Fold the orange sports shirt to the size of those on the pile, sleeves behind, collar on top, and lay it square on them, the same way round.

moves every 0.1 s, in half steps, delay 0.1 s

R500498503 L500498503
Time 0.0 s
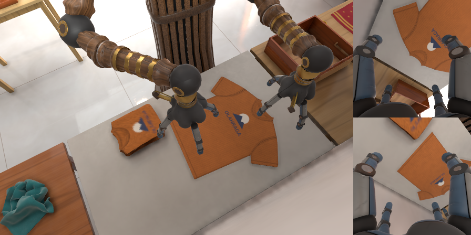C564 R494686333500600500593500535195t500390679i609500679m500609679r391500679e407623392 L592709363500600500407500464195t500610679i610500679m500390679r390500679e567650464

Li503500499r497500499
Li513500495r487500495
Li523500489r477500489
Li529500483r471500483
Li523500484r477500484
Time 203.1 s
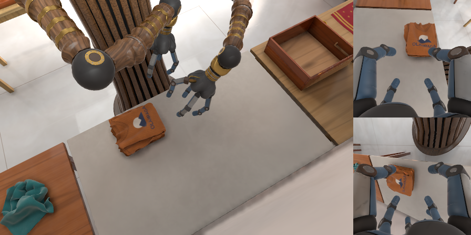C564 R457703416466591477592526470120t500431679i569500679m500570679r431500679e432613344 L488711368437573475424448538119t500570679i570500679m500431679r431500679e555668488

R508488503 L517478498502500494500
R509488504501500498500 L516478499502500494500
R508486506e506488502 L516480499502500494500
R508486506 L516480499502498494500
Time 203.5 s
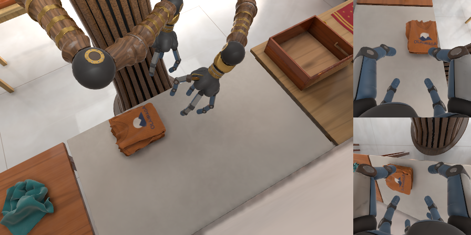C564 R459701416467592478592526470120t500431679i569500679m500570679r431500679e433612344 L493706368440577476421451537119t500570679i570500679m500431679r431500679e559665486

R509488504 L514480501504498495500
R508490503501500498500 L516480499501500496500
R505490504 L514482498501500496500
R505490504500500497500 L511484498502500494500
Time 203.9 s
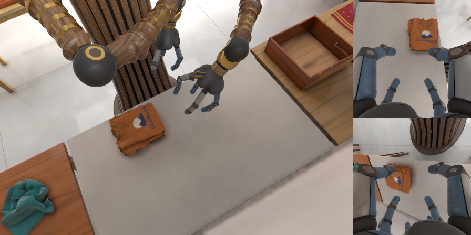C564 R462698417468592479592525470120t500431679i569500679m500570679r431500679e434610345 L497702367443579476419453536120t500570679i570500679m500431679r431500679e562662484

R505490504 L510486500
R505492504 L507486500502500497500
R502494504 L507488500
R500494503 L506490499500500497500
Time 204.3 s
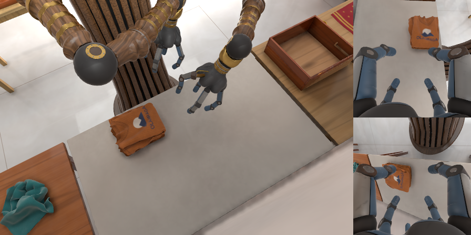C564 R463697417468592478592524470120t500431679i569500679m500570679r431500679e435609345 L500700367446581478418455535120t500570679i570500679m500431679r431500679e564659482

R500496503 L503494500500500497500e511490496
R500496503501500498500 L500496500
hold
L499498502
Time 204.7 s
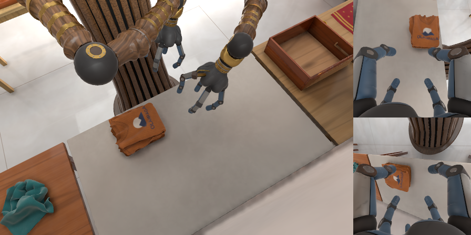C564 R464696418469593479592524470120t500431679i569500679m500570679r431500679e435609345 L501699367447582478417456535120t500570679i570500679m500431679r431500679e566657482

hold
hold
hold
hold
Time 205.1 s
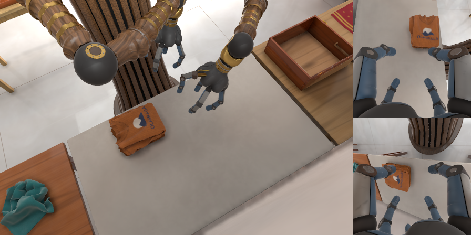C564 R464696418469593479592524470120t500431679i569500679m500570679r431500679e435609345 L501699367447582478418456535120t500570679i570500679m500431679r431500679e566657482

hold
hold
hold
hold
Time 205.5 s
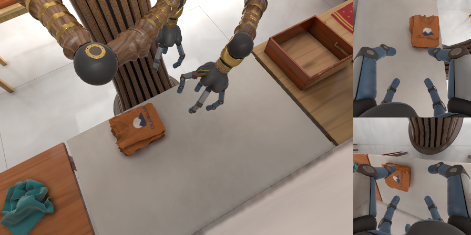C564 R464696418469593479592524470120t500431679i569500679m500570679r431500679e435609345 L501699367447582478418456535120t500570679i570500679m500431679r431500679e566657482

done
